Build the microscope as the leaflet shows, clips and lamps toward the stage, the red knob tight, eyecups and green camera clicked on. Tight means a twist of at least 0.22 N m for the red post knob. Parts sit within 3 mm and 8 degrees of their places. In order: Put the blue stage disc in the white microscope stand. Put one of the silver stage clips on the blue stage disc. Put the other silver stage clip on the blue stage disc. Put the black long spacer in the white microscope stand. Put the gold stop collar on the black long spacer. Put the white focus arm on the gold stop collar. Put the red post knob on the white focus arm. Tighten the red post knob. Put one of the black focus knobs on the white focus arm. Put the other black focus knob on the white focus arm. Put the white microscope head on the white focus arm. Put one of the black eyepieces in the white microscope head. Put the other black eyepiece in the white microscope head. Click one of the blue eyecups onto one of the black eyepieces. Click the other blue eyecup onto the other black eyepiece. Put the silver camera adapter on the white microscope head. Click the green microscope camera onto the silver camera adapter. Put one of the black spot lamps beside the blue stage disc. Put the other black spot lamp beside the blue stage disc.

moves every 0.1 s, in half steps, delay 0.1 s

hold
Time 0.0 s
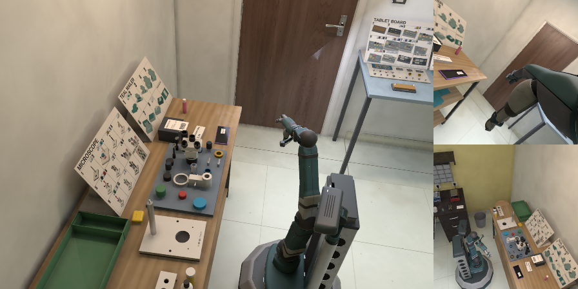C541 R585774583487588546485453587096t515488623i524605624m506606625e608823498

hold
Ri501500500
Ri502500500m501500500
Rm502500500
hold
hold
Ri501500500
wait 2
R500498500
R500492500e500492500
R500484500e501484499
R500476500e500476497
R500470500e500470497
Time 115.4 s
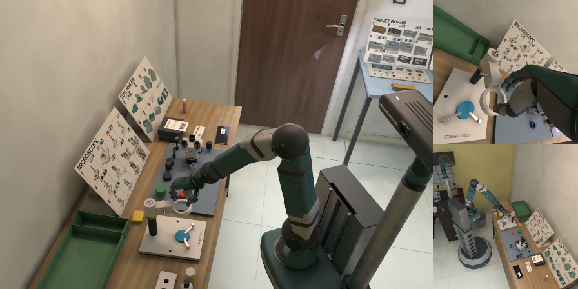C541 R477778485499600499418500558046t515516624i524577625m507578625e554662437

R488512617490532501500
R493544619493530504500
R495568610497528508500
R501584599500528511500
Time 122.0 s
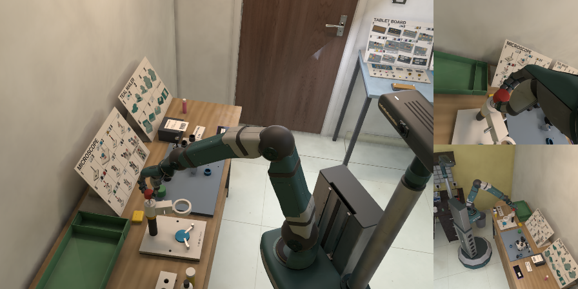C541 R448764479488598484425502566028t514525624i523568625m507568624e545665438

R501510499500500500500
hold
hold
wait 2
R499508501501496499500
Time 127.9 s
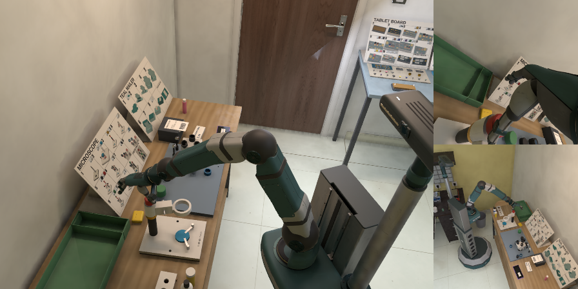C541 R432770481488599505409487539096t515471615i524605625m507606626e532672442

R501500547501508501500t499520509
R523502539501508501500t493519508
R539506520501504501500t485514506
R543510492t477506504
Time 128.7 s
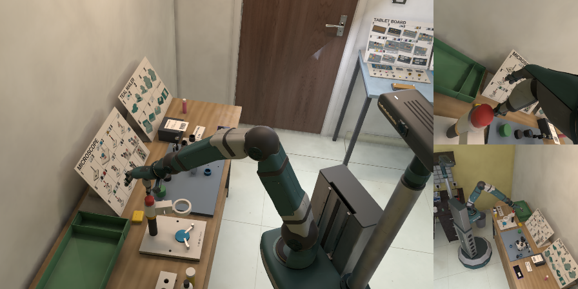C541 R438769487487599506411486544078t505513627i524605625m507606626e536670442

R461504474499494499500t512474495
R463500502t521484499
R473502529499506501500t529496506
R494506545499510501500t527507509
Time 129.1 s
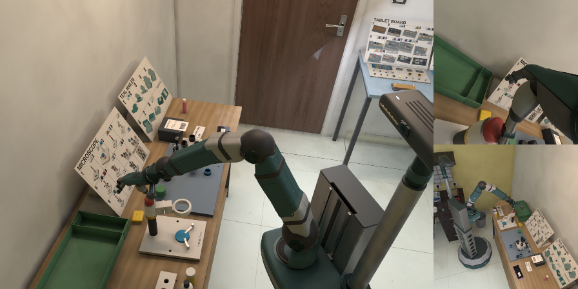C541 R432769481488599506408487538096t492473611i524605625m507606626e532672442

R515506547500512503500t523513510
R531510532500510506500t518519511
R539512512501506504500t511522510
R537516489t505524510
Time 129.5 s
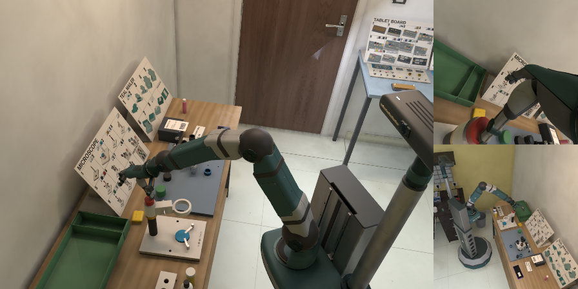C541 R433768489489599506411487543096t520472616i524605625m507606626e533672444

R525520468501496504500t504520507
R503522458503492503500t502515504
R482526462503492503500t503508502
R465526475501494504500t505504501
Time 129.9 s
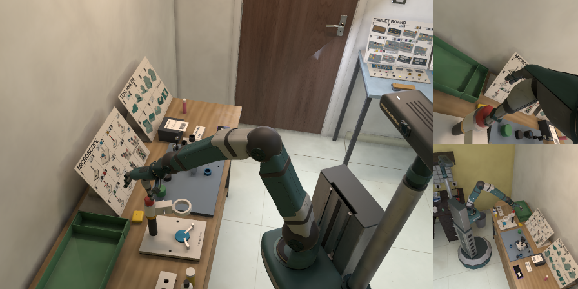C541 R438767484489599505410488542096t516494625i524605625m507606626e537669441

R456524495t512504502
R464522521501504507500t514507503
R480520539501508507500t516513505
R501518544501510507500t513518506
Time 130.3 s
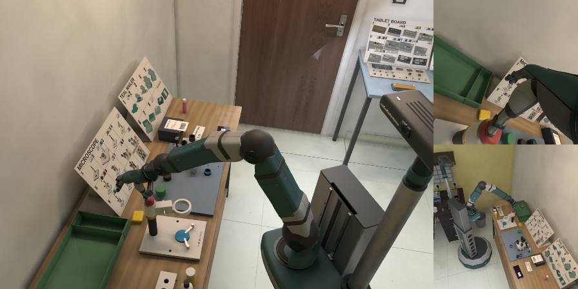C541 R431768482490599505409489539096t512480620i524605625m507606626e532672442

R519518540501510507500t508523508
R534518520t504525508
R540518501504502507500t495525508
R530522479506498506500t489521506
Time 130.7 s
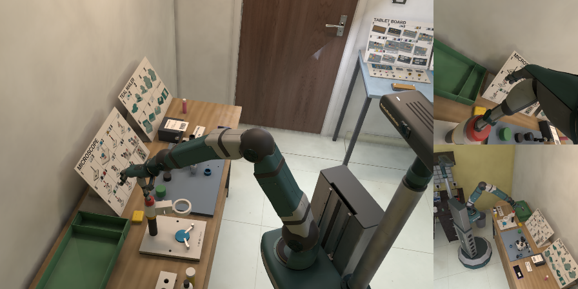C541 R436767488490599504411489545096t534487622i524605625m507606626e535670443

R520528464506492503500t486514504
R522534459511480492500t485506501
R529538464519468482500t489498499
R534542472522458473500t489488498
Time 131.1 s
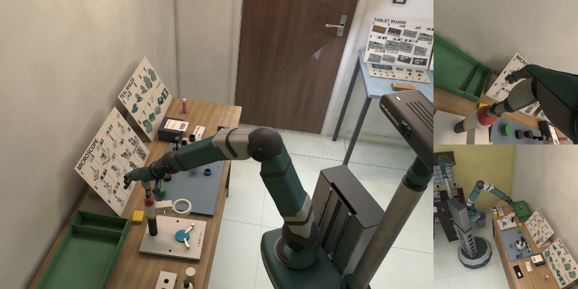C541 R439766482492600506408491539082t523508627i524605625m507606626e538669441

R537544484523454469500t493480497
R521520493519462476500t497484497
R514504495512476486500t502490498
R509500497506490494500
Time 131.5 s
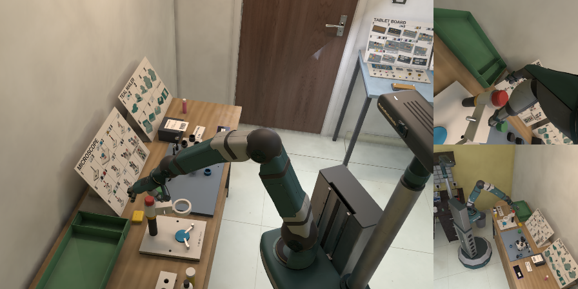C541 R447773479510597522401509507096t512491624i524605625m507606626e538669440

hold
R500500500500500500500
hold
R497500503499504501500
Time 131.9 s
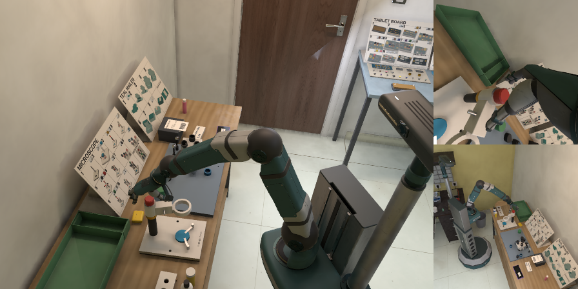C541 R447772479511596524401510505096t515488623i524605625m507606626e538669440

R493496518491526517500
R490492535481548532500
R488490551477556539500
R482490559480550536500
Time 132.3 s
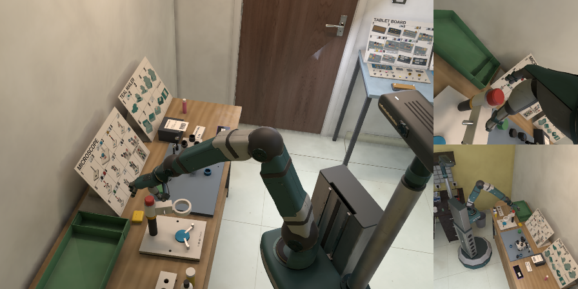C541 R445771483500599513404496528096t515488623i524605625m507606626e538668441

R475496546488530522500
R473500524
R480500491500498503500
R492500463501492501500
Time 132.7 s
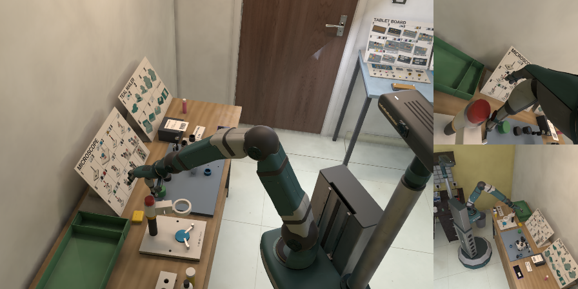C541 R439771490488599506412487546096t515488623i524605625m507606626e536670444

R491498453500490500500
R480500453500490500500t507500501
R464502471500492500500t511503503
R455502494t512508505
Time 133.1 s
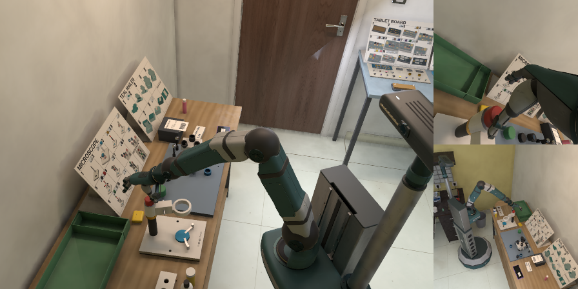C541 R437770481487599506409486540096t510480619i524605625m507606626e536670441

R459502521499502501500t507512505
R474502539500504500500t501513505
R499500545501506501500t497511504
R523500541501508501500t491506502
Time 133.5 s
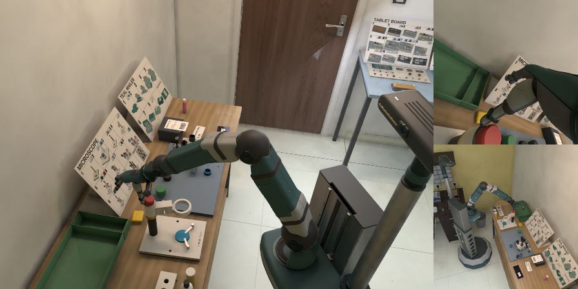C541 R430771486488599505410487541096t526491624i524605625m507606626e531673444

R541500519t493500500
R545500495501502499500t492495498
R536502471501498499500t493489497
R522504454500492497500t498484496
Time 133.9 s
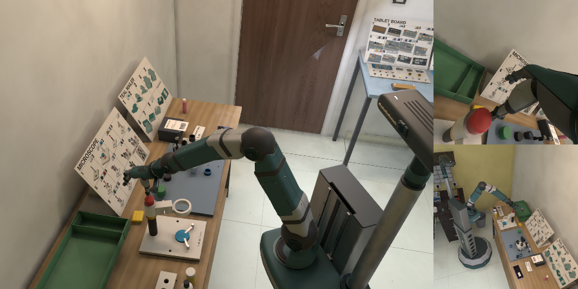C541 R437770489487599506412486545087t512503626i524605625m507606626e534671444

R519504448506482489500t505482496
R525506454513472479500t510486497
R529506472517462469500t510493499
R530508488520456464500t504501501
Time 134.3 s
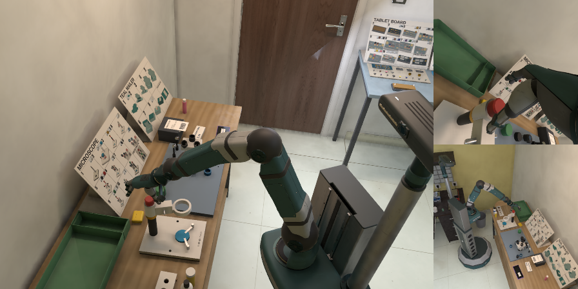C541 R442771479496599512404493528096t512484621i524605625m507606626e538669440

R521506493516464471500t502504502
R514504495509476480500
R507502499504488490500
hold
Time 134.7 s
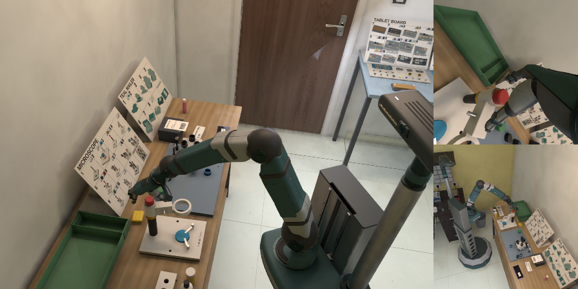C541 R447772479511597524401510505096t515487623i524605625m507606626e538669440

hold
hold
Rt500508502i500494501m500494500
R500498500t500514502i500488501m500488500
Rt500513501i500490500m500489500
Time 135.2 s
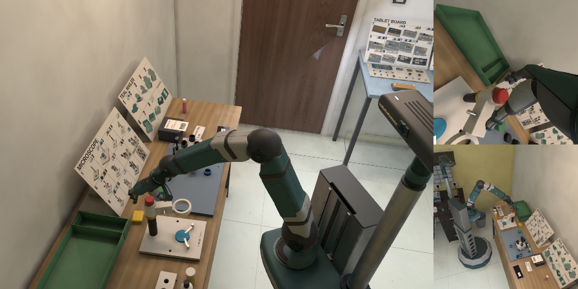C541 R447772479511596524401511504095t515491624i524600626m507603626e537669440

R499500499t500510500i500494499m500489500
R499502499i500493499m500488500
R500502500i500490500m500488500
Rt500502498i500490500m500488500
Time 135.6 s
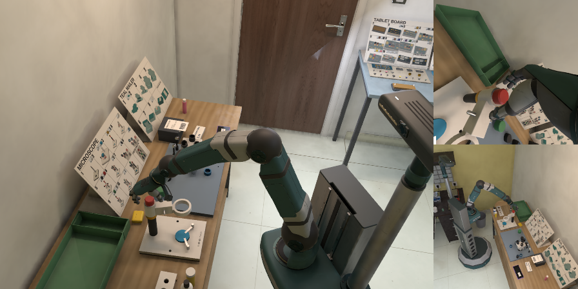C541 R447773479511596524401510504068t515505626i524588626m507587626e537669440

Rt500508500i500489500m500489500
Rt500511500i500496500m500495500
Rt500511500i500495500m500496500
Rt500503500i500494500m500494500
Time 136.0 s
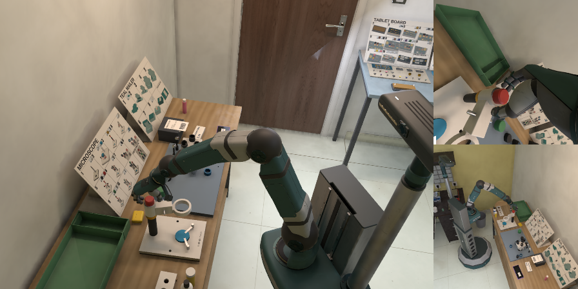C541 R447773479511596524401510505049t515513625i524577626m507576626e537669440

Rt500503500
Rt500504500i500494500m500494500
Rt500505500i500494500m500494500
Rt500505500i500493500m500497500
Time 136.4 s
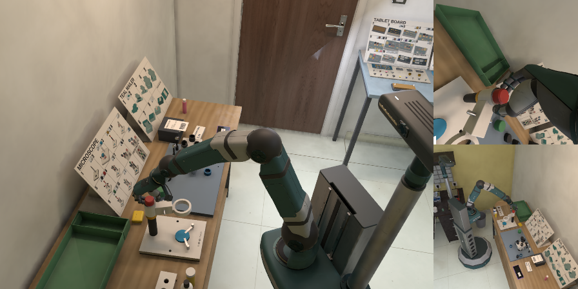C541 R447773479511596524401510505037t515518625i524570626m507569626e537669440

Rt500506499i500499499m500500499
Rt500506500i500500499
Rt500504499i500495499m500496499
Rt501512498i499488498m499491498
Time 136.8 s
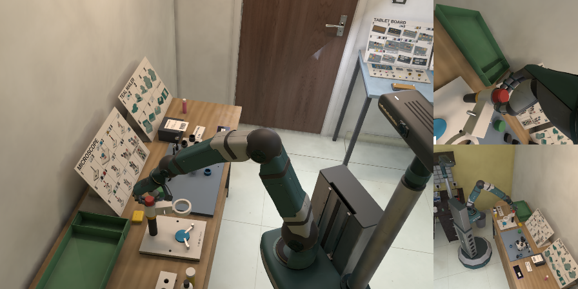C541 R447773479511596524401510505032t515523625i524570626m507569625e537669440

Rt502521494i498484496m499486496
Rt502525492i497483495m499486494
R503498500497506500500t502526492m500487495
R501498501492514500500
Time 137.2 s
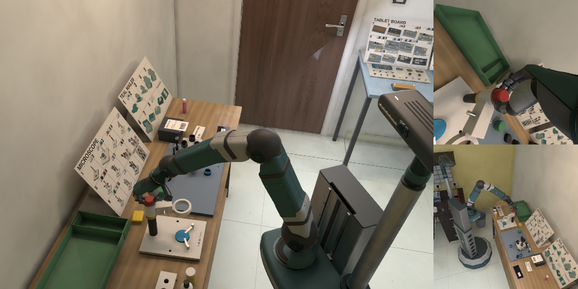C541 R447773479511597523401510505028t515524624i524567626m506566625e537669440

R501498504484526501500
R503498506479538504500
R504498507473550507500
R504498507469558511500
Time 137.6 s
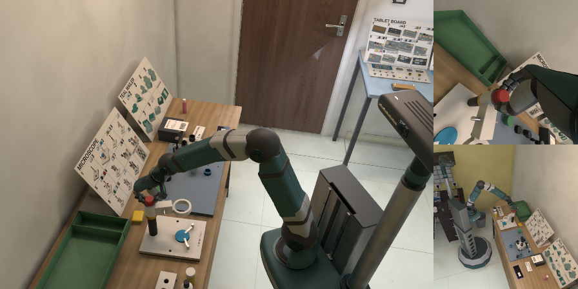C541 R447773479512599507404510526027t513524624i524566626m506566625e537669441

R504498507469560514500
R506500506471556517500
R506500503476548515500t506526492
R506500503481536512500
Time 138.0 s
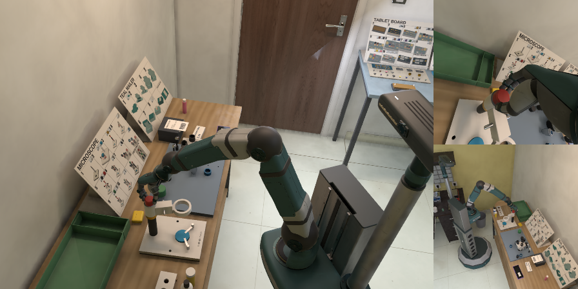C541 R447773479499599483422510561027t512524624i524566626m506567625e538669442

R504500501489524508500
R501500499491514506500
hold
R500498497499502501500
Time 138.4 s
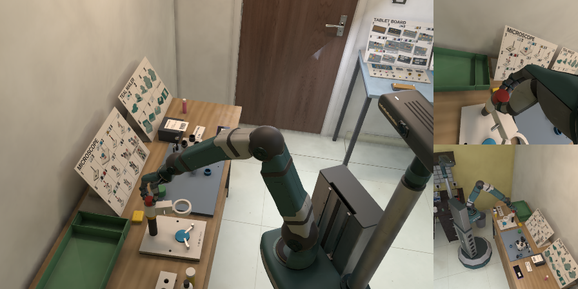C541 R447773480490597477432510572028t513523624i524566626m506566625e539668441

hold
hold
R500498497499498499500t504515497i498491498m500493498
R500498494500496497500t500501500i500499500m500499500
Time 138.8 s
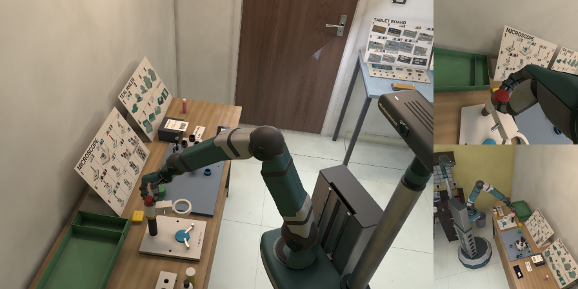C541 R447773480489597477432510572028t514523624i524566626m506566625e539668441

R500498494503490494500t500498500i500502500m500502500
R497500494509482492500t499496500i500503500m500504500
R496500493517464486500t500492500i500510499m500509500
R496498493524448482500t501494500i499510499m500510500
